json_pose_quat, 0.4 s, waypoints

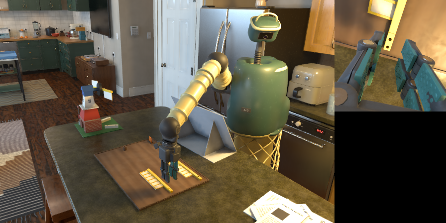R 960 -117 88, 0 0 -100, -90 43 0, 28. Base. Camera 1878 414 797, -80 -48 -36, -51 86 0
{"arm": {"position": [0.960, -0.117, 0.088], "rotation": [0.001, 0.534, -0.846, 0.001], "gripper": 0.028}, "base": [0.000, 0.000, 0.000]}

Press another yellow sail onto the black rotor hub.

{"arm": {"position": [0.960, -0.119, 0.086]}}
